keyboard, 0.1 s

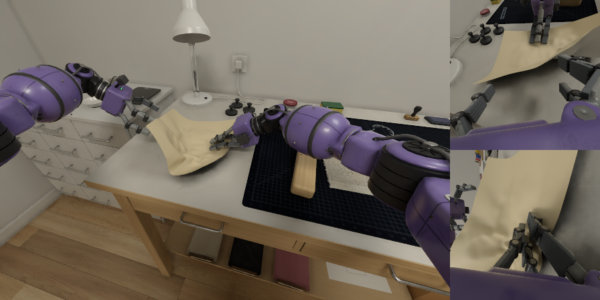R -36 410 559, -82 53 23, 51 85 -14, 2. L -256 333 601, 78 62 11, 13 0 -99, 128. Camera 429, 0 63 78, 100 0 0

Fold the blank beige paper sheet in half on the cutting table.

R> f1 z4 L> x1
